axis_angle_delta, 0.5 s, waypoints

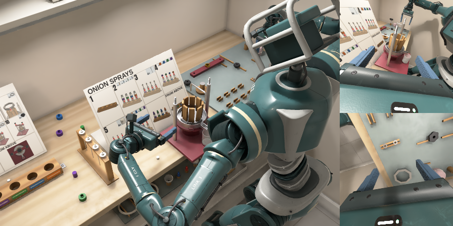R 414 -416 141, 0 0 -100, 100 -7 0, 99. L 327 282 203, 25 -95 -21, -97 -25 0, 109. Base. Camera -398 806 1057, 58 -46 -67, -64 -77 -3

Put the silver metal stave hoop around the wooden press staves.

right position: -0.2 -11.8 -8.5; rotation: -0.03 -0.09 -1.00 2.8; gripper: 10.7
base: 0.0 0.0 0.0
